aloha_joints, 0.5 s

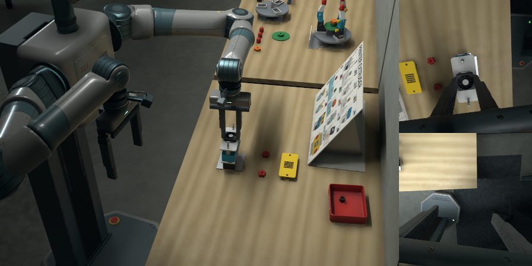R joints 115 63 -83 131 -62 104 -108, 396 -300 363, 0 0 -100, 0 -100 0, 128. L joints 79 37 -83 117 83 -95 1, 516 153 126, 0 0 -100, -98 -20 0, 39. Torso joints 759. Base. Camera 1057 -1227 1333, -34 70 -63, 92 40 -5
[1.380, 0.641, -1.442, 2.047, 1.443, -1.661, 0.016, 0.30, 1.999, 1.099, -1.444, 2.279, -1.079, 1.813, -1.886, 1.00, 0.759, 0.000, 0.000, 0.000]

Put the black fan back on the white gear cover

[1.375, 0.644, -1.444, 2.049, 1.436, -1.657, 0.016, 0.21, 1.999, 1.099, -1.444, 2.279, -1.079, 1.813, -1.886, 1.00, 0.759, 0.000, 0.000, 0.000]
